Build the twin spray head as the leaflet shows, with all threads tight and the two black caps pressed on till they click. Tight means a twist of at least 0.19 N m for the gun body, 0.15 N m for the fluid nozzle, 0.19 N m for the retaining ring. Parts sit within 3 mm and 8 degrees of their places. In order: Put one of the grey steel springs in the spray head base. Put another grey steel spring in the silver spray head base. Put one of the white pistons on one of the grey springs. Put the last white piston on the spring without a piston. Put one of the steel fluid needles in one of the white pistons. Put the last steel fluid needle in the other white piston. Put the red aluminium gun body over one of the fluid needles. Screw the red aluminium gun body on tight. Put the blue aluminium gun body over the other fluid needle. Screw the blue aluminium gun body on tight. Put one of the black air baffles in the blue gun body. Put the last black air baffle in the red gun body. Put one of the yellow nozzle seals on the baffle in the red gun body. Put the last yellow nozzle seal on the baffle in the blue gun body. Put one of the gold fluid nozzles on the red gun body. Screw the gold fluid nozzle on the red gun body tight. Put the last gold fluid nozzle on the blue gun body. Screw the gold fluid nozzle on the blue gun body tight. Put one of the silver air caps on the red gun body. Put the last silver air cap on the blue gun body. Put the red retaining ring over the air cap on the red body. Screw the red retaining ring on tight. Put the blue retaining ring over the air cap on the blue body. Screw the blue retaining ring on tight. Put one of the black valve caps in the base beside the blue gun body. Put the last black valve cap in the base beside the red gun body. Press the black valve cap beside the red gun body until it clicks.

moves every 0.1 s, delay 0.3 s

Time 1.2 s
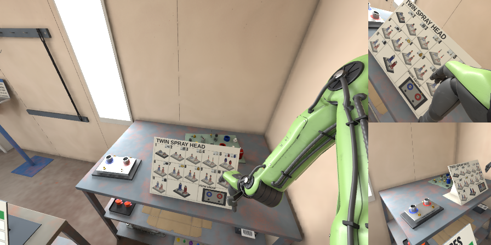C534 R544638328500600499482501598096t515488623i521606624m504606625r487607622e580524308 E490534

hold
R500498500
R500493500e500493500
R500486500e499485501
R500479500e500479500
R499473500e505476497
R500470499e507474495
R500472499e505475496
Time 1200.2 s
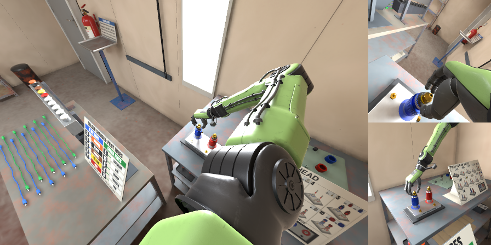C550 R523666383502600505416499555035t515522624i524572625m506572625r490540566e575562335 E448550

hold
Rt500502500i500499500m500498500
Rt500510500i500491500m500490500
Rt500512500i500489500m500488500
Rt500507500i500489500m500494500
Rt500504500i500495500m500495500
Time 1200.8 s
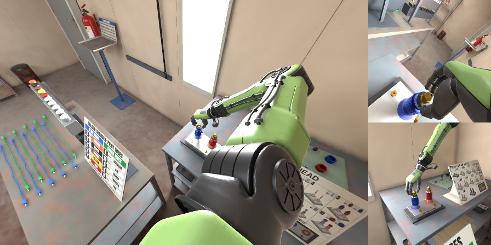C550 R523666383503600508412499548033t515523625i524571625m506571625r490540566e575562334 E448550

Rt500503499i499500500m500498499
Rt501515495i498495498m500493497r500500499
Rt503525490i498490496m499489495r500500497
Rt502521493
Rt502519493i499491497m500490496r500500497
Rt502519493m500491496r500500497
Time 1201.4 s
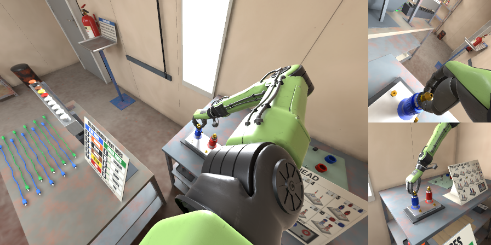C550 R523666383503600508413499548013t515533624i524561625m506559625r490540565e575562334 E448550

R499501500498504501500t502521491i498492497m500490495
R499501500496510502500t502522491i498491497m500489495r500500497
R498501500495514502500t502521492m500489496
R498501500495515502500t502520492i498492497m500491496r500501497
R498501499495515502500t503517494i497492497m500494497
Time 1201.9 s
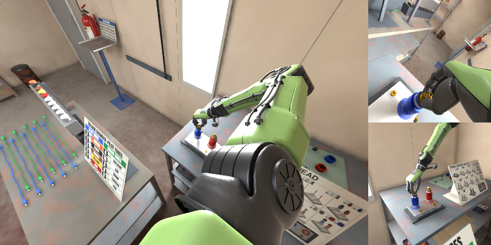C550 R523666383503600507414499550007t515536623i524558624m505558624r490540560e575562335 E448550

R498501499496515501500t503513496i498494499m500498499
R497502498498515500500t504509498i498496499m500499500r500501499
R496502496500515499500t506505499i499497499m500503501
R497501496501515499500t507502500i499498499m501500500r500502499
R498501497500515501500t507501500i500499500m501501501r500501501
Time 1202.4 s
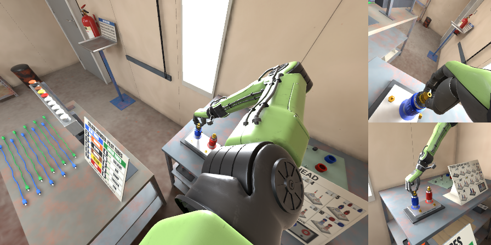C550 R523666384501600500430501571001t510539622i524558625m506552622r490541557e573560336 E448550

R498500497499515503500t507502500r500500502
R499500498498515503500m500501500r500498503
R499500499498515501500t504508498m500499499r500499502
R499501499499516497500t503510498i499497499m500496499
R498501500500516498500t502511497i499496499m500496498r500501499
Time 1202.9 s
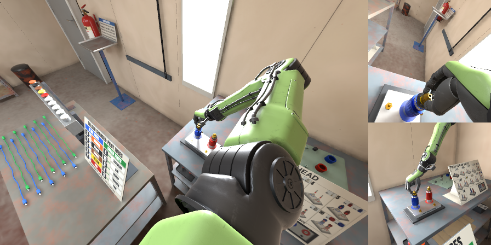C550 R523666383500600500451500587010t512533624i524559625m506557625r490543557e572559337 E448550

R499502500499515502500t502514496i498495498m500492497r500501498
R501502500499515506500t503512497i499496499m500493498
R503501500499515507500t503512497i499498499m500495498r500500498
R503502500499511506500t504510497i499499500
R502502500t504507498i499500500m500494498
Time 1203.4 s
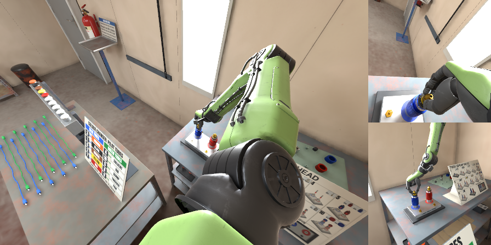C550 R523666383498600498476501597008t513534624i524556624m506559625r490543558e561553344 E448550

Rt504505499i499500500m500496499r500500501
Rm500495499r500500502
Rt503508498m500493498
Rt503511497i498496499m500494498
Rm500492497r500500499
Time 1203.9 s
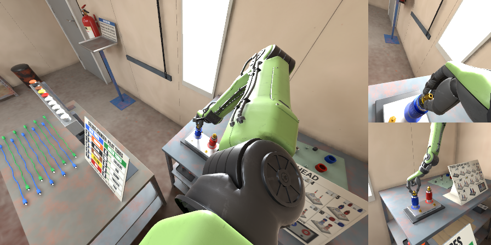C550 R523666383489599498491501600009t512534624i524558625m506560625r490543556e561553344 E448550

Rm500494498
Rt502509497i499499499m500496498
R501502501t501499499i500505500m500503499r500499504
Rt501490501i500512501m500509500r500497507
Rt500487501i500512501m500510500r500498507
